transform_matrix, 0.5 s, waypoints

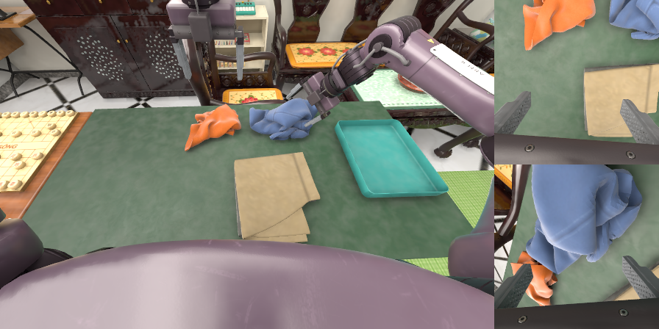R 615 -169 906, 27 42 -86, -64 -59 -49, 110. L 504 92 1095, 0 0 -100, 0 -100 0, 110. Base. Head 2 58. Camera 126 1 1303, 53 2 -85, 4 -100 0
right matrix: 0.717 -0.642 0.272 0.615 -0.688 -0.590 0.423 -0.169 -0.112 -0.491 -0.864 0.906; gripper: 0.110
left matrix: 1.000 -0.001 -0.001 0.504 -0.001 -1.000 0.002 0.092 -0.001 -0.002 -1.000 1.095; gripper: 0.110
base: 0.000 0.000 0.000
head: 0.036 1.005

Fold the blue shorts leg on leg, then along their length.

right matrix: 0.918 -0.210 0.338 0.649 -0.280 -0.945 0.172 -0.153 0.283 -0.253 -0.925 0.921
left matrix: 1.000 0.000 -0.001 0.503 0.000 -1.000 0.001 0.092 -0.001 -0.001 -1.000 1.094
